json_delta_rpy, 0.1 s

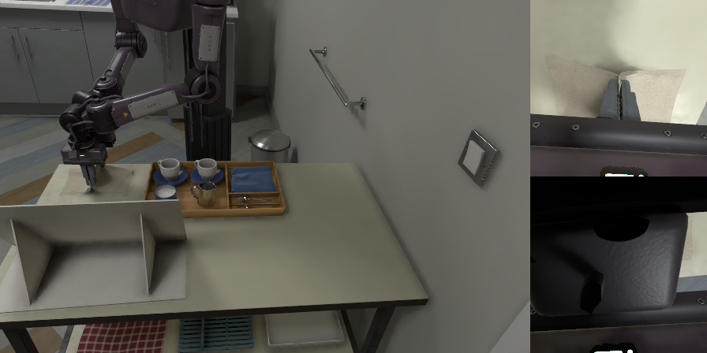R 339 -15 40, 1 0 -100, 71 -70 0, 3. L 409 53 41, 0 0 -100, 70 -71 0, 3. Base. Camera 803 1020 758, -64 -50 -58, -65 76 7

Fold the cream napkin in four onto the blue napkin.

{"right": {"position": {"x": 0.3, "y": 0.4, "z": 6.9}, "grip": 0.03}, "left": {"position": {"x": 1.0, "y": -0.5, "z": 7.1}}}
